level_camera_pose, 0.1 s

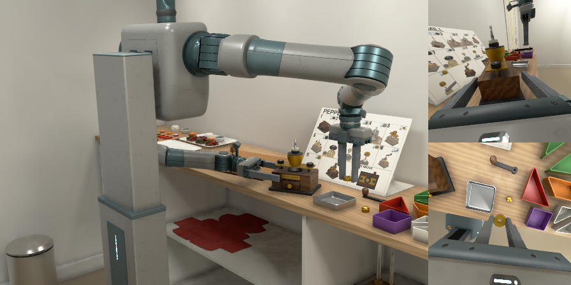R 417 481 1565, 0 100 0, 66 1 -75, 35. L 244 549 1859, 88 9 -47, -47 0 -88, 124. Base. Camera 607, -1 22 98, 100 3 0
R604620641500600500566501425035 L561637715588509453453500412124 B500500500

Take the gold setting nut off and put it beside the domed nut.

R608635637500600500561500421018
